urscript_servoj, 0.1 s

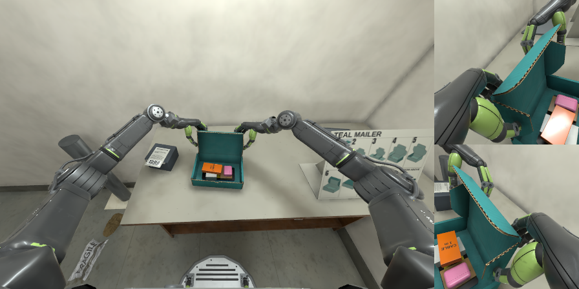R joints 61 39 -61 81 92 -52 -1, 572 -103 979, -15 40 -90, 81 57 12, 49, tips 14 15 124, 21 79 125, 4 79 125, -13 79 121, -28 81 110. L joints 60 28 -53 68 93 -61 -16, 588 74 981, -20 -39 -90, -71 69 -14, 48, tips 16 -16 124, 21 -79 125, 4 -78 125, -13 -79 121, -28 -81 109. Torso joints 479. Base. Head 0 46. Camera 106 -1 1448, 69 0 -72, 0 -100 0
servoj([1.0651, 0.6764, -1.0673, 1.4057, 1.5993, -0.8991, -0.0175]) # right
rq_move(124) # right
set_thumb([0.014, 0.015, 0.124]) # right
set_index([0.021, 0.079, 0.125]) # right
set_middle([0.004, 0.079, 0.125]) # right
set_ring([-0.013, 0.079, 0.121]) # right
set_little([-0.028, 0.081, 0.110]) # right
servoj([1.0489, 0.4961, -0.9184, 1.1868, 1.6275, -1.0680, -0.2732]) # left
rq_move(128) # left
set_thumb([0.016, -0.016, 0.124]) # left
set_index([0.021, -0.079, 0.125]) # left
set_middle([0.004, -0.078, 0.125]) # left
set_ring([-0.013, -0.079, 0.121]) # left
set_little([-0.028, -0.081, 0.109]) # left
set_torso([0.479])
set_base([0.000, 0.000, 0.0000])
set_head([0.0010, 0.8004])

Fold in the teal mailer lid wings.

servoj([1.0548, 0.6924, -1.0685, 1.4474, 1.5838, -0.8834, 0.0000]) # right
rq_move(129) # right
set_thumb([0.016, 0.017, 0.124]) # right
servoj([1.0227, 0.5268, -0.9107, 1.2422, 1.6218, -1.0460, -0.2564]) # left
rq_move(134) # left
set_thumb([0.018, -0.018, 0.124]) # left
set_index([0.022, -0.079, 0.125]) # left
set_middle([0.005, -0.078, 0.125]) # left
set_base([0.000, 0.000, 0.0001])
set_head([0.0035, 0.7999])
